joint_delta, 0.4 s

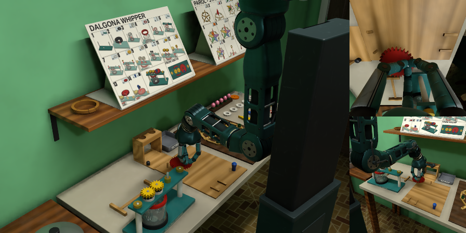R joints -2 -13 109 -16 -59 -156, 370 -17 890, 0 0 -100, -94 33 0, 0, tips 0 -7 152, 8 4 152, -7 4 151. Torso joints 832. Base. Camera -525 797 1698, 68 -57 -45, -64 -77 0

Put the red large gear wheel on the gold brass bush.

R435489583457407562507t500516491i480488486m519489486 B500500500
